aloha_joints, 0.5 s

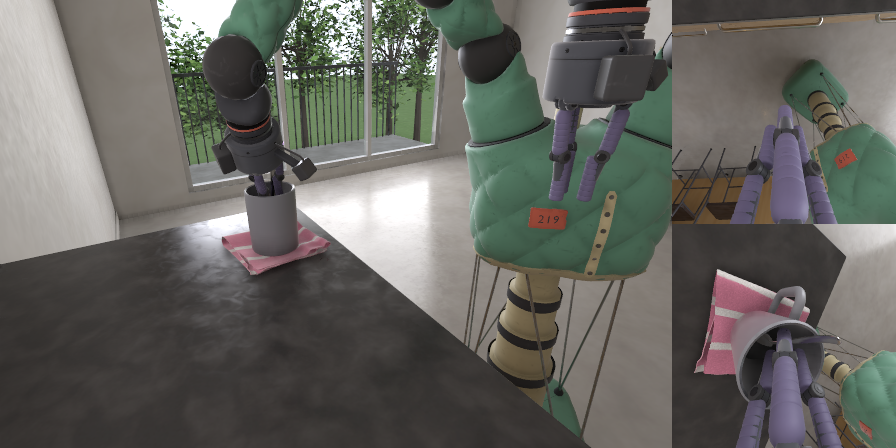R joints 34 31 6 89 -40 69 66, 370 -536 100, -46 -12 -88, -85 -23 47, 22. L joints -34 40 8 89 -20 56 27, 488 -106 186, 0 0 -100, -35 -94 0, 19. Torso joints 325. Camera 947 -228 333, -87 -28 -41, -29 96 -3
[-0.597, 0.704, 0.132, 1.559, -0.353, 0.974, 0.476, 0.19, 0.594, 0.538, 0.107, 1.562, -0.696, 1.210, 1.145, 0.21, 0.325]

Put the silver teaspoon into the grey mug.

[-0.597, 0.704, 0.132, 1.560, -0.353, 0.974, 0.476, 0.19, 0.552, 0.523, 0.078, 1.527, -0.665, 1.293, 1.122, 0.21, 0.325]
